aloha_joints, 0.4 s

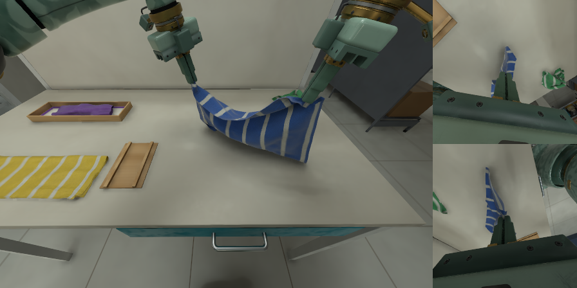R joints 140 45 -93 98 -99 119 -58, 515 -192 1044, 0 19 -98, -96 27 5, 2. L joints 132 15 -96 59 -99 106 -127, 655 70 1023, 11 -23 -97, 64 -72 25, 2. Torso joints 158. Base. Head 0 46. Camera 234 0 1189, 70 0 -72, 0 -100 0
[2.301, 0.269, -1.679, 1.038, -1.728, 1.856, -2.221, 0.02, 2.437, 0.788, -1.628, 1.705, -1.726, 2.072, -1.011, 0.02, 0.158, 0.000, 0.000, 0.000, -0.001, 0.800]

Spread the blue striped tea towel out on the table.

[2.390, 0.369, -1.655, 1.103, -1.684, 1.980, -2.015, 0.00, 2.488, 0.738, -1.611, 1.567, -1.685, 2.135, -1.172, 0.00, 0.158, 0.000, 0.000, 0.000, -0.001, 0.799]
